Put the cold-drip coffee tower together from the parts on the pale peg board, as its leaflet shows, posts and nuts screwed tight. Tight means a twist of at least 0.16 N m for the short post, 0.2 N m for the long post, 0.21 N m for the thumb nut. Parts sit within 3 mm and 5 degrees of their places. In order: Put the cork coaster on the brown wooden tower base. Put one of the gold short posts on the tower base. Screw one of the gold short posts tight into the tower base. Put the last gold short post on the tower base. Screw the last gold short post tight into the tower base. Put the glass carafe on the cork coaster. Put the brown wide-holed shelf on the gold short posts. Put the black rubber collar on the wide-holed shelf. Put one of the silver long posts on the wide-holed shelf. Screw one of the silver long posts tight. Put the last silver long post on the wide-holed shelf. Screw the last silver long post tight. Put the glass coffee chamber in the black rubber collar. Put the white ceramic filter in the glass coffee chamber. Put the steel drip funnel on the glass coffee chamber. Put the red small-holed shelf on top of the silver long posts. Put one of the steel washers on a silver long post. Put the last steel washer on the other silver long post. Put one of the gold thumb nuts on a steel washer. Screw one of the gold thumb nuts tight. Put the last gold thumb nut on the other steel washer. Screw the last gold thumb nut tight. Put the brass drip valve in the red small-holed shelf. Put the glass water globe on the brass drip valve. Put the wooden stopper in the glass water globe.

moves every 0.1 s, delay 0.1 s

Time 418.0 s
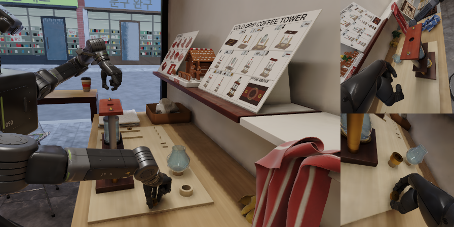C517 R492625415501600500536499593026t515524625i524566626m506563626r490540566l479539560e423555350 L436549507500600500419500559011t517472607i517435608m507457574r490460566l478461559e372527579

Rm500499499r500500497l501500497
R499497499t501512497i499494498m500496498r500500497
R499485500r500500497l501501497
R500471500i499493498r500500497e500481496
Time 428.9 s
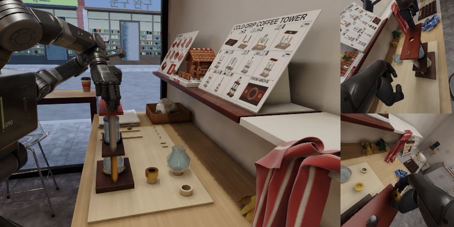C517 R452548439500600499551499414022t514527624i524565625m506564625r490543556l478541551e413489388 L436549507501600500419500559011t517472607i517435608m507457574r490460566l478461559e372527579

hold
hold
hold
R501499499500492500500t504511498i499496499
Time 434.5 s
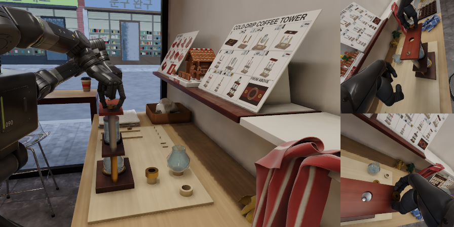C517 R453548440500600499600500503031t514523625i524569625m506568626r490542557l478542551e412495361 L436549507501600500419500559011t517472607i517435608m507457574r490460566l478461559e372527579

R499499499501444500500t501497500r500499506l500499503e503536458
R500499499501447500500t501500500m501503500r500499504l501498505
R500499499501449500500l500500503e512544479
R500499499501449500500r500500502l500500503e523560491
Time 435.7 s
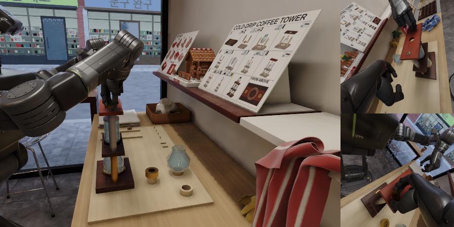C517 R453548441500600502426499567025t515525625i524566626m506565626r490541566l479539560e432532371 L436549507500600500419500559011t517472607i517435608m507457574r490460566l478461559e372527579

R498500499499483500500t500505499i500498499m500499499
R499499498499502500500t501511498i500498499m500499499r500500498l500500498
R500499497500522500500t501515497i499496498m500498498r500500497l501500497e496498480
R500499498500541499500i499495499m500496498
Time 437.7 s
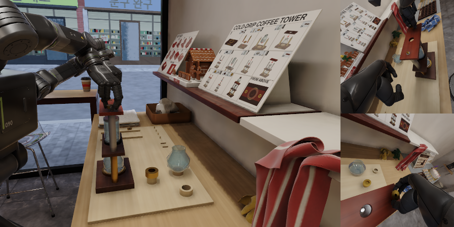C517 R452549439499600499570500429022t513527624i524565625m506563625r489543556l478542551e415492382 L436549507501600500419500559011t517472607i517435608m507457574r490460566l478461559e372527579

R501498500500529499500e493490529
R501498500500515499500
Rt506512497i498493498
hold
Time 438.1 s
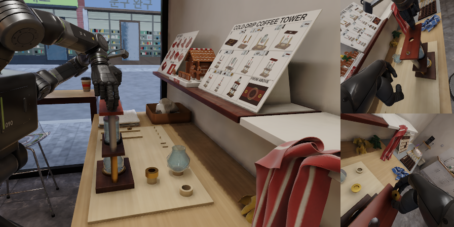C517 R452549439499600499548499412022t514527624i524565625m506563625r489543556l478542551e413489389 L436549507501600500419500559011t517472607i517435608m507457574r490460566l478461559e372527579

hold
R502498499501492500500t505510498i499494499
R502499499501482500500t502504500i500498500m500499500
R502499500501466499500t499500500i501500500m500501500e497498473
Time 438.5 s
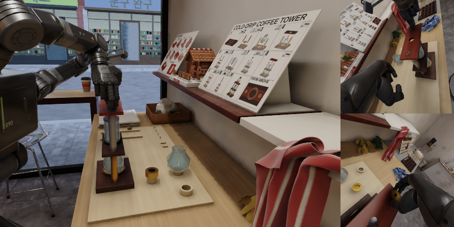C517 R452549439499600499559500419023t515526624i523566626m505563625r489543556l478542551e413489386 L436549507501600500419500559011t517472607i517435608m507457574r490460566l478461559e372527579

R502499500500451499500t499499500i500501500
R501499500500444500500t499499500i500502500m500502500
R500500499501443500500t499498500i500503500m500502500e499518446
R500499499501443500500t499496500i500505500m500506500r500500501l500500501
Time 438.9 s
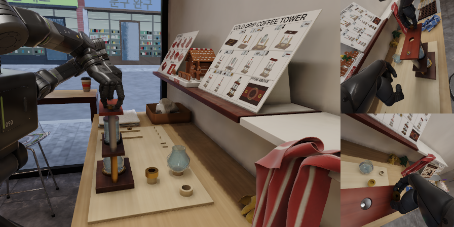C517 R453549440500600499598500482028t514524625i524568626m505566625r489543556l478542551e413493367 L436549507500600500419500559011t517472607i517435608m507457574r490460566l478461559e372527579

R499499499501442500500t500495499i500505500m500506500r500500503l501498503
R499499499501444500500m501505500r500499503l501498506e502535458
R499499499501446500500t501500500r500498506l500499503
R499499500501449500500r500499504l501498503
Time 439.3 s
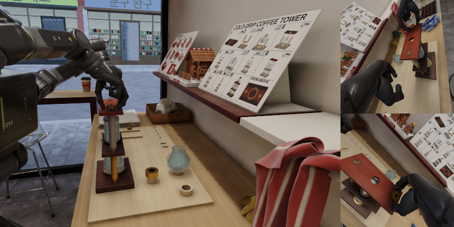C517 R453549440500600499580501560038t514519624i524572626m506573625r490541560l478540556e414507349 L436549507501600500419500559011t517472607i517435608m507457574r490460566l478461559e372527579

R500499500501450500500r500500504l501498503e520553491
R500499500501449500500r500500502l501499503e527561505
R500501498500447500500r500500502
R499500498500445500500t500505500i500494500m500495500r500499502l500500501
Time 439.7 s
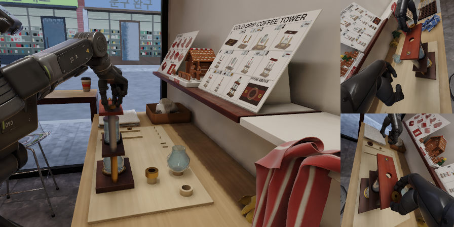C517 R454549440501600499517500598037t515521624i524573626m506573626r490541564l479539559e423528350 L436549507500600500419500559011t517472607i517435608m507457574r490460566l478461559e372527579

R498499499500443500500l500500501
R498499500500443500500t500505500i500494500m500494500
R498499500500442500500t500505500i500494500m500494500
R498499500500449501500t500499500i500494500m500494500e512496547
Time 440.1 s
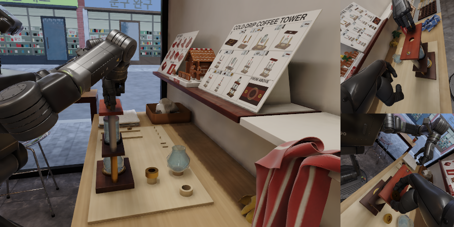C517 R453549441501600501438500579026t515526625i524567626m506566626r490540566l478539560e431533367 L436549507500600500419500559011t517472607i517435608m507457574r490460566l478461559e372527579

R498499499499464500500t500499500i500499500m500494500e506488533
R498499498499483500500t500504499i500497499m500499499e501487514
R499500497499503500500t500510498i499495498m500499499r500500499l501500499
R499499497499522499500t500513497i499493498m500498498r500500497l501500497
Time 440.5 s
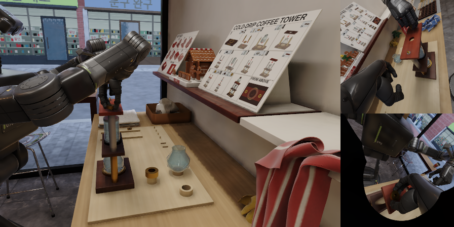C517 R453549441500600501418499558024t515525625i524565626m506563625r490540566l479539559e432530374 L436549507500600500419500559011t517472607i517435608m507457574r490460566l478461559e372527579

R499499498499541499500m500496498
R499499499500553500500t503513497i499492498m500495498r500500497l501500497
R499499499501558500500t504513497r500500497l501501497
R499499499501558500500
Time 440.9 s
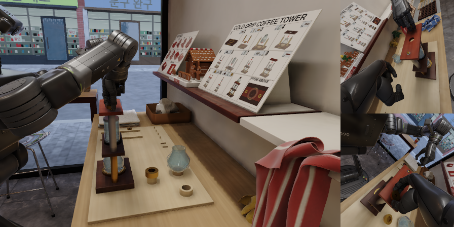C517 R454549440501600500473500596023t513527624i524564626m506564625r490540562l479539555e427530357 L436549507500600500419500559011t517472607i517435608m507457574r490460566l478461559e372527579

R499499500501557500500t504513497r500500497l500500498e479479468
R499499500500557499500r500501497l500500498
R499498500500554499500
R499499500501553499500
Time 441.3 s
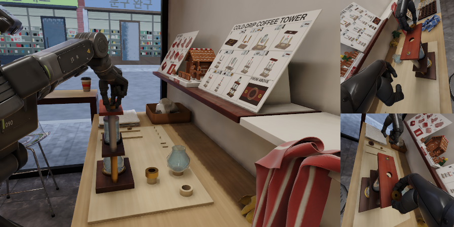C517 R454549440500600499552501585022t514526624i524564626m507564625r490540558l479540553e419520347 L436549507500600500419500559011t517472607i517435608m507457574r490460566l478461559e372527579

R499499500501552499500t505513497r500501498l500501499
R499499500501553499500
R499499500500555500500e499464533
R499499500500557500500r500501499l500501499
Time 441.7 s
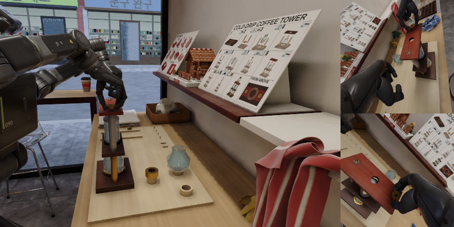C517 R453549439499600500597501524022t514526624i524564626m507563625r490541557l478541552e417506355 L436549507500600500419500559011t517472607i517435608m507457574r490460566l478461559e372527579

R499499501499558499500e498463551
R500498501499559499500
R500498501499558499500e497475557
R500499500500556499500e493478555
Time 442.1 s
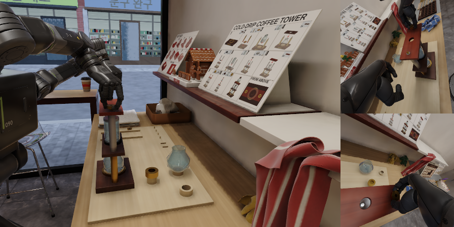C517 R453549439499600499583500444022t514526624i524564626m506564625r490542556l478541551e416494376 L436549507501600500419500559011t517472607i517435608m507457574r490460566l478461559e372527579

R500498500500544499500e490482544
R500498500500528499500e491488530
R500499500500514500500
R500498500500506500500
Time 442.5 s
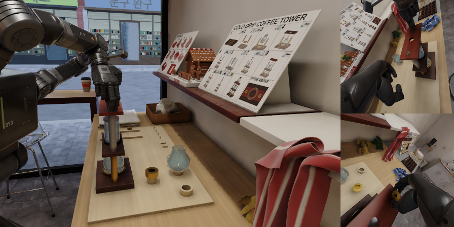C517 R452549439500600499549500413022t514527624i524564626m506564625r490542556l478541551e413489389 L436549507501600500419500559011t517472607i517435608m507457574r490460566l478461559e372527579

Rt506513497m499494498r499501500
hold
R500499500500499499500t504510497i498494498m500495498
R501499500500493499500t501504499i499498499m501498499r501500500
